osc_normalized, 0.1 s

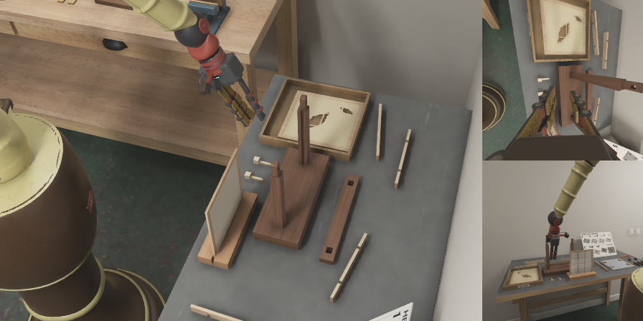R 645 126 202, 43 -17 -89, 83 -33 46, 30. Camera 690 -983 1355, -5 64 -77, 100 -3 -9

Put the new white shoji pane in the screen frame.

[-0.055, -0.120, 0.057, 0.022, 0.051, 0.010, 0.55]
